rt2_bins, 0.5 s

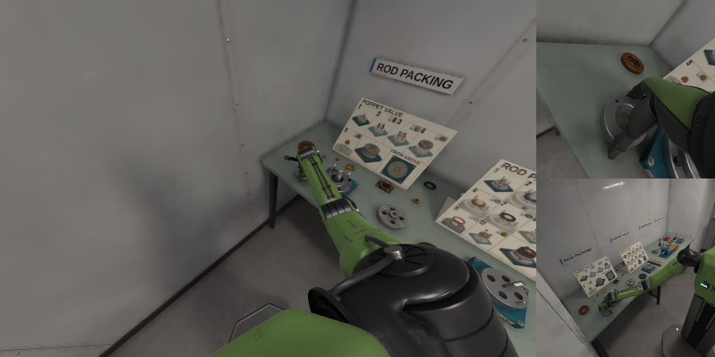R 613 -471 18, 0 0 -100, 68 -74 0, 96, tips 15 -13 123, 21 103 125, 4 102 125, -12 102 122. Base. Head -26 49. Camera 121 -34 685, 59 -29 -75, -44 -90 0

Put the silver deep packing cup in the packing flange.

0 127 128 128 128 128 128 62 128 145 131 128 119 130 128 123 129 128 122 128 128 128 128 128 128
